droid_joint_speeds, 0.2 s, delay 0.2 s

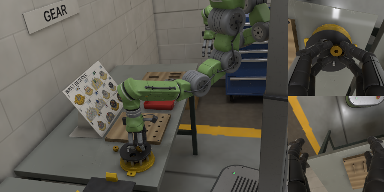R joints 31 -36 90 64 105 165 -16, 377 -371 144, 0 0 -100, 0 100 0, 126, tips 18 -74 147, 18 74 147, -18 74 147, -18 -74 147. L joints 61 3 55 52 125 142 -3, 311 607 78, 0 0 -100, -39 92 0, 14, tips 18 15 147, 18 -15 147, -18 -15 147, -18 15 146. Torso joints 772. Base. Camera -292 1336 761, 54 -72 -44, -83 -54 -14

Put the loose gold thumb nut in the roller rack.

[0.00, 0.00, 0.00, 0.00, 0.00, 0.00, 0.00, 0.00, 0.000, 0.000, 0.000, 0.000, 0.000, 0.000, 0.000, 0.000, 0.000, 0.000, 0.000, 0.000, 0.00, -0.08, 0.32, -0.37, 0.17, -0.23, -2.07, 0.89, 0.000, 0.000, 0.000, 0.000, 0.000, 0.000, 0.000, 0.000, 0.000, 0.000, 0.000, 0.000, 0.000, 0.000, 0.000, 0.00]
